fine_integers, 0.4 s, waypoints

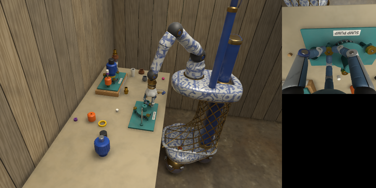R 370 234 72, 0 0 -100, 55 83 0, 18, tips 0 -17 145, 14 8 146, -15 9 145. Base. Camera 293 1491 1042, 10 -81 -57, -99 -14 3
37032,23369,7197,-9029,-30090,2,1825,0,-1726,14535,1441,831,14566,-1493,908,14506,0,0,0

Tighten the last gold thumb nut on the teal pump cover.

36973,23323,7262,-21647,-22770,112,346,0,-437,13955,-315,-146,13526,153,-237,13474,-6,-2,1
